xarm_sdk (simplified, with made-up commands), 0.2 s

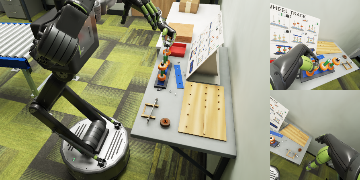R 406 -134 1281, 0 0 -100, 100 0 0, 96, tips 15 -12 123, 21 106 124, 4 106 125, -13 107 122, -28 104 102. L 457 292 963, 0 -82 -57, -100 0 0, 3, tips 15 -34 125, 16 -60 125, 7 -44 65, -10 -42 59, -22 -41 53. Base. Camera 595 -816 1599, -22 71 -67, 96 27 -3
right.set_servo_cartesian([405.5, -133.9, 1281.4, -179.8, 0.0, 89.9])
right.set_gripper_position(850)
right.move_thumb(15.0, -12.0, 123.1)
right.move_index(21.1, 105.6, 124.2)
right.move_middle(4.0, 106.2, 125.3)
right.move_ring(-12.5, 106.7, 121.6)
right.move_little(-28.1, 104.4, 102.2)
left.set_servo_cartesian([457.1, 291.6, 962.6, 179.9, -54.9, -89.9])
left.set_gripper_position(25)
left.move_thumb(15.1, -34.0, 124.5)
left.move_index(15.6, -59.5, 125.2)
left.move_middle(6.6, -44.2, 65.5)
left.move_ring(-10.4, -41.6, 58.6)
left.move_little(-21.8, -40.5, 53.2)
base.move(0.0, 0.0, 0.0)

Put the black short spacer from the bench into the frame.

right.set_servo_cartesian([405.1, -133.7, 1281.6, -179.9, 0.0, 89.9])
left.set_servo_cartesian([457.3, 292.1, 963.2, 180.0, -55.0, -89.9])
left.set_gripper_position(0)
left.move_thumb(15.5, -41.2, 122.5)
left.move_index(16.5, -52.0, 123.0)
left.move_middle(6.6, -44.1, 65.3)
left.move_ring(-10.5, -41.8, 58.4)
left.move_little(-21.2, -40.6, 53.7)
base.move(-0.1, 0.0, 0.0)
